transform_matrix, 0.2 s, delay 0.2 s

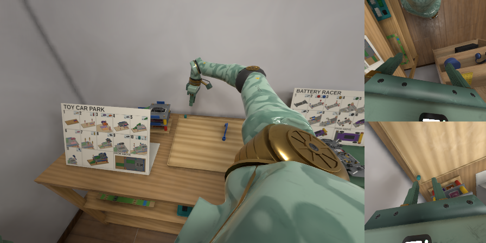R 482 -639 168, 9 2 -100, -26 96 -1, 34. L 387 138 263, -1 -1 -100, -1 100 -1, 110. Base. Head -54 39. Camera 143 -70 544, 46 -63 -62, -81 -59 0
right matrix: -0.960 -0.264 0.088 0.482 -0.264 0.964 0.016 -0.639 -0.089 -0.008 -0.996 0.168; gripper: 0.034
left matrix: -1.000 -0.009 -0.008 0.387 -0.009 1.000 -0.006 0.138 0.008 -0.006 -1.000 0.263; gripper: 0.110
base: 0.000 0.000 0.000
head: -0.941 0.672

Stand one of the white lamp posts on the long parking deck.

right matrix: -0.960 -0.265 0.089 0.482 -0.264 0.964 0.016 -0.639 -0.090 -0.008 -0.996 0.168
left matrix: -1.000 -0.009 -0.006 0.386 -0.009 1.000 -0.006 0.138 0.007 -0.006 -1.000 0.263
base: -0.074 -0.037 -0.093
